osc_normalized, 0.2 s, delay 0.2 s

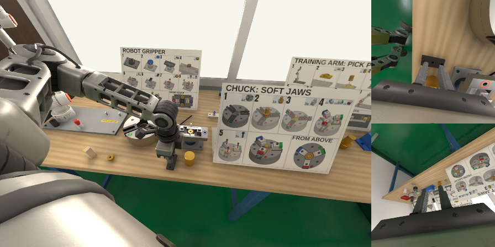R 280 -411 331, 57 0 -82, 0 100 0, 26. L 324 217 45, 0 0 -100, 95 30 0, 26. Base. Head 29 46. Camera 111 39 499, 61 34 -72, 48 -88 0

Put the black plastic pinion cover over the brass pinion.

[0.000, 0.000, 0.000, 0.000, 0.000, 0.000, 0.52, -0.004, -0.008, -0.065, 0.000, 0.000, 0.010, -0.63, 0.000, 0.000, 0.000, 0.000, 0.000]
